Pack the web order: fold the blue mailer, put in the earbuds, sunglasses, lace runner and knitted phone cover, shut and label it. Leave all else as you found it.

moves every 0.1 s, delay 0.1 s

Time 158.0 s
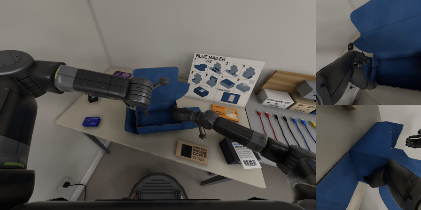C550 R524641350490558581401502486000t516537624i525550625m504550624r488549622l473548609e609596266 L473603329513599502559494420066t515495624i521415625m504415625r487414622l472412609e407540305 E500549

L467500506493486489500t500500499i500499500m501500500
L468499506494487489500t500492499i500501500m500501500
L468501505494487488500t499505500i500494501m500497501
L468500505495486488500t500503500i500497500
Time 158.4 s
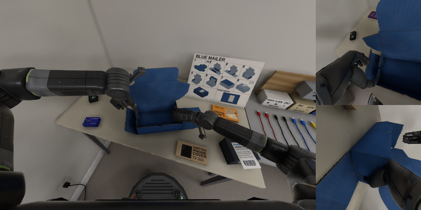C550 R524642350490558581401502486000t516537624i525550625m504550624r488549622l473548609e609596266 L461603331529596497571476434055t515487624i521418625m504417625r487414622l472412609e391543297 E500549

Rr500497499l502499499 L468500505495486488500m500498500
R502507500 L469500505496487488500
L468501504496487487500
L469502504497487487500
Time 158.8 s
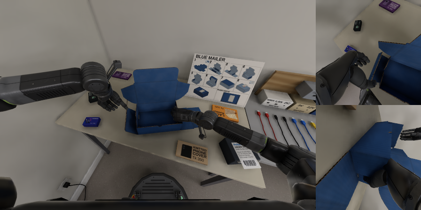C550 R524642350490558581401502486000t516537624i525550625m504550624r487549622l473549609e610596266 L448603333546589498577459450062t515492624i521415625m504415625r487414622l472412609e378547285 E500549

Rr501496498l500499499 L468504505497486488500
L465511505497487488500
L464517505498488489500
L475513503499493493500
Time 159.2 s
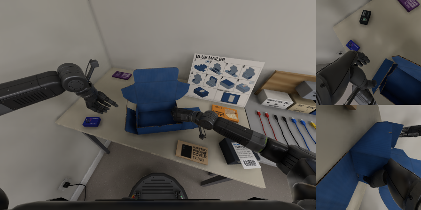C550 R524642350490558581401502486000t516537624i525550625m504550624r487549622l473549609e610596266 L435606335561579505576443467062t515492624i521415625m504415625r487414622l472412609e369551272 E500549

L491505502
hold
hold
hold
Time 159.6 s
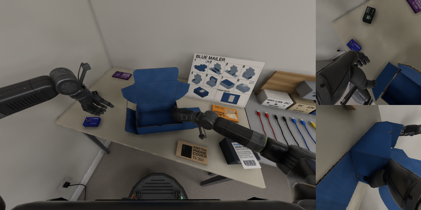C550 R524642350490558581401502486000t516537624i525550625m504550624r487549622l473549608e610596266 L431609335564576507574440470062t515492624i521415625m504415625r487414622l472412609e366553267 E500549

hold
hold
L502499501
Rm501495497l500500501 L503499501
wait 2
